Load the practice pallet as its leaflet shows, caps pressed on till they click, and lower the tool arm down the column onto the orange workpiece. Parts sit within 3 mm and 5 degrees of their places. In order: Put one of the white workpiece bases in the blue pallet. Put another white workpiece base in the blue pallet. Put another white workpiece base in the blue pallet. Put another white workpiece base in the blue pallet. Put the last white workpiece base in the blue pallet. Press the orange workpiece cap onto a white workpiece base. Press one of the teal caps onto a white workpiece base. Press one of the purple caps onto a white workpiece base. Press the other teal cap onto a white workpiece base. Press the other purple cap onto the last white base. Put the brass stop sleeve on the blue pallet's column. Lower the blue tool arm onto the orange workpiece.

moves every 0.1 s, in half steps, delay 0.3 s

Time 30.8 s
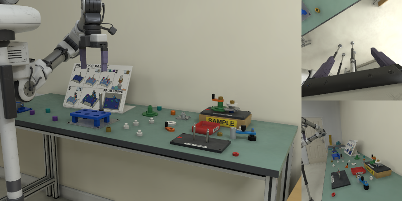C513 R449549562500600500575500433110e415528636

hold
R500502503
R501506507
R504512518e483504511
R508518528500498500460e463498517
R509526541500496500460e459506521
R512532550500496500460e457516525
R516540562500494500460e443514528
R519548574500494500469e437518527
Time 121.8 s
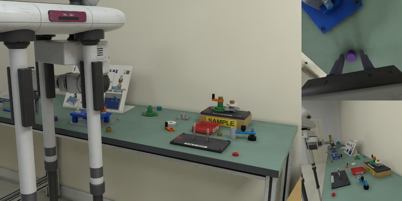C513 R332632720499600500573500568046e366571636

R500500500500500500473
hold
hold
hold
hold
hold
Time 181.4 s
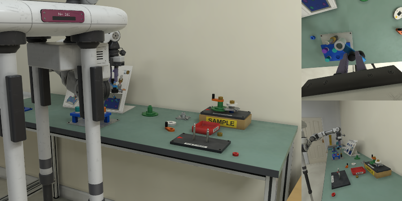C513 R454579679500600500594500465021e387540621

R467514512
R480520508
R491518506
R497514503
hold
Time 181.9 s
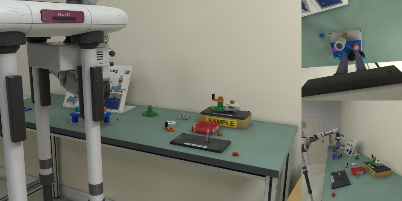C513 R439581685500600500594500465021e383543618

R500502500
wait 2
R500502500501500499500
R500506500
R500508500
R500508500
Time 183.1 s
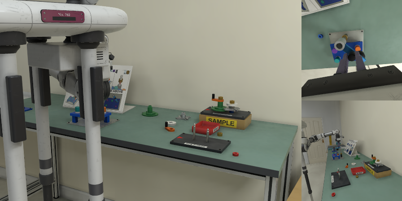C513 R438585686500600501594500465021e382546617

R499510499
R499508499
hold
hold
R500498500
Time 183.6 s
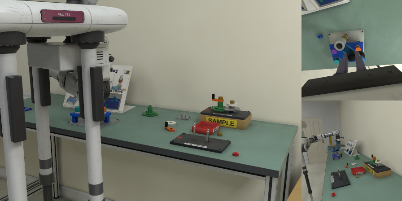C513 R438588686500600501594500465021e381547617

R500500500
R500504500
R500512500
R500518500
R501520501
R501522501
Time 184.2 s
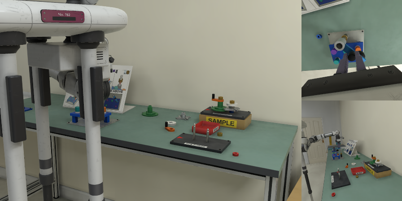C513 R438589686500600501594500465021e381548617

R501524499
R500526500501502499500
R500524500
R500516500
R500510500
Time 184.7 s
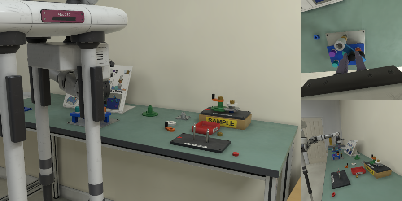C513 R438595686500600501594500465021e380551617

hold
R500502500
hold
hold
hold
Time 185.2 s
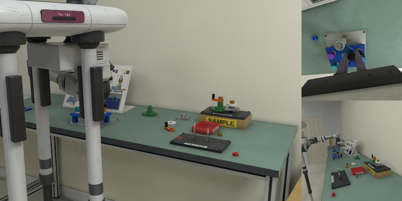C513 R438599686501600501593500464021e379553617

R500500500500498500500
R501502501
R500506500
R500506500
R500506500
R500508500
R500508500
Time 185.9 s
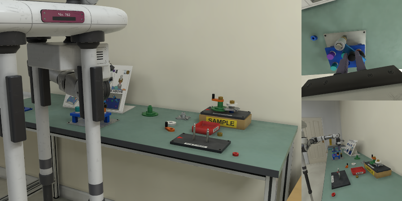C513 R438600686501600501594500465021e380553617

R500506500
R500504500
R500504500
hold
R500502500
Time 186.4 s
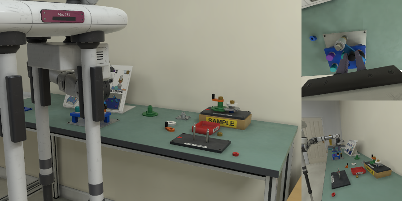C513 R438602686501600501594500465021e379554617

hold
hold
R500504500500500500521
hold
hold
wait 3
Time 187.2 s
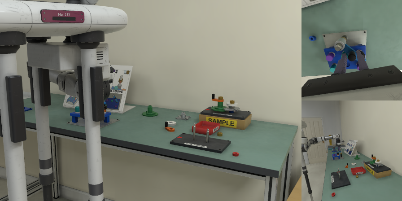C513 R438603686501600501594500465036e379555617

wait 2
R500492500
R500484500
R500470500
R500458500
R500446500
R501438499
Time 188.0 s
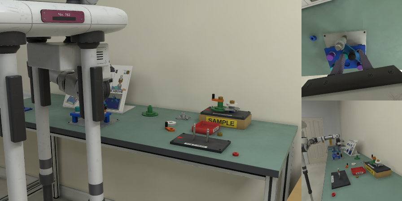C513 R438601686501600501594500465042e379554617

R504440493
R509444486500500500538
R517452478
R524460468
R532470458
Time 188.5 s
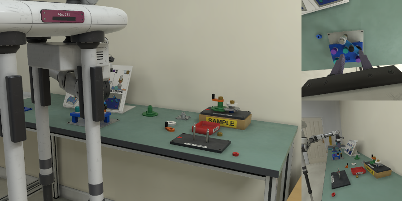C513 R439587685501600501594500465042e381547617

R537476452
R545480443
R550486434
R550490434
R546490438e504480496
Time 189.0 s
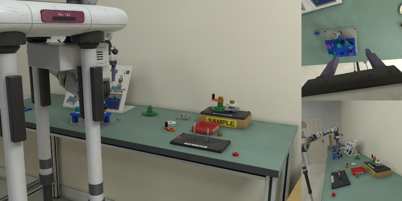C513 R446576676501600501594500465080e381541615

R537492450e506480497
R530494462
R522496473
R513498485
R504500493
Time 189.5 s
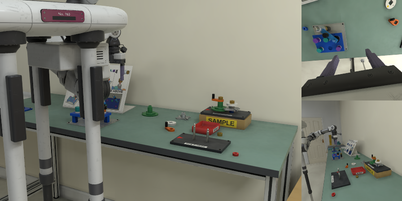C513 R458573659500600501594500465080e382536614

hold
R500500500
hold
hold
hold
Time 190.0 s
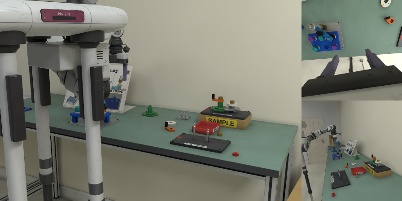C513 R461573655501600501594500465080e383535614

hold
hold
hold
hold
hold
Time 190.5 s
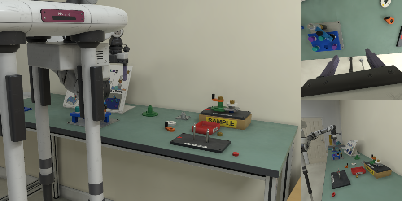C513 R461573655501600501594500465080e383535614

hold
hold
hold
hold
hold
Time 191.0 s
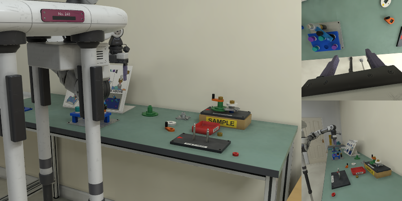C513 R461573655501600501594500465080e383535614

done
